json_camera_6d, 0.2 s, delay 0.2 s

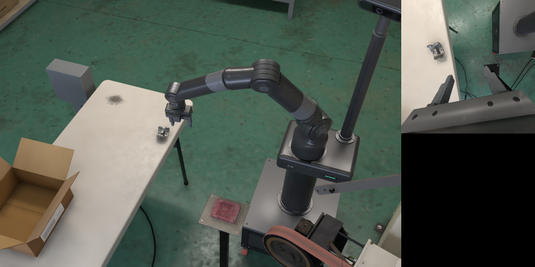R -87 -43 1898, 8 55 83, 97 14 -18, 70. Camera 2324, -4 -66 -75
{"arm": {"position": [-0.087, -0.043, 1.898], "rotation": [0.214, -0.823, 0.526, 0.973, 0.136, -0.184], "gripper": 0.070}}

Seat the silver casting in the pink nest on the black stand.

{"arm": {"position": [-0.145, -0.045, 1.982], "rotation": [0.198, -0.837, 0.510, 0.977, 0.128, -0.170], "gripper": 0.070}}
